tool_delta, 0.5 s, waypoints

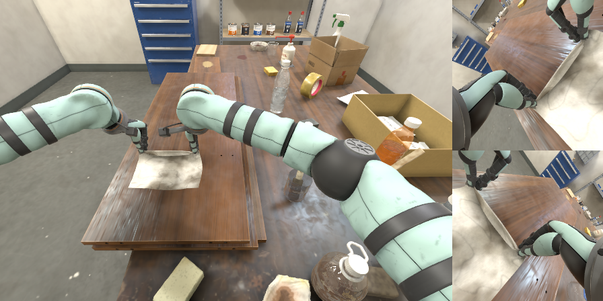R -92 400 430, 0 99 -11, -23 10 97, 0, tips 13 34 106, 19 44 106, 5 41 106. L -243 398 429, 0 99 -10, -19 -10 -98, 0, tips 12 -33 105, 18 -41 105, 5 -40 105. Camera 481, 0 69 73, 100 -1 0

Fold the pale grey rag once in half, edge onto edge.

R503483481491498500501t502526490i497483492m499492496 L504517481509498500500t504475489i498515493m499508496
